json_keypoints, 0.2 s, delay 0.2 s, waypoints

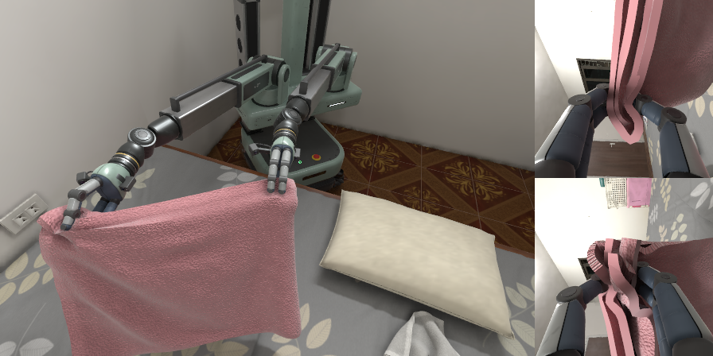R 685 -825 352, 84 -54 -2, -1 1 -100, 8, tips 0 -20 147, 12 5 148, -12 6 147. L 740 -445 352, 86 -52 0, 0 0 -100, 4, tips 0 13 146, 12 -9 148, -12 -8 147. Camera 1068 -611 775, -63 28 -73, 39 92 1
{"right": {"points": [583.9, -760.0, 354.0, 684.8, -825.4, 366.3, 684.4, -825.2, 338.1], "thumb": [0.0, -19.8, 146.6], "index": [11.5, 5.5, 147.6], "middle": [-11.5, 5.6, 146.8]}, "left": {"points": [637.1, -383.2, 352.3, 739.8, -445.2, 340.1, 739.8, -445.3, 364.5], "thumb": [0.0, 13.1, 145.6], "index": [11.5, -8.6, 148.0], "middle": [-11.5, -8.2, 147.3]}}

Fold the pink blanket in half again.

{"right": {"points": [575.9, -757.3, 121.8, 675.1, -821.7, 99.1, 670.5, -818.8, 79.8], "thumb": [0.0, -5.7, 141.4], "index": [11.5, -4.6, 143.4], "middle": [-11.5, -3.7, 143.1]}, "left": {"points": [629.6, -379.7, 119.2, 726.6, -438.4, 78.6, 731.0, -441.1, 97.9], "thumb": [0.0, -16.7, 128.1], "index": [11.5, 16.9, 134.2], "middle": [-11.5, 16.4, 133.9]}}
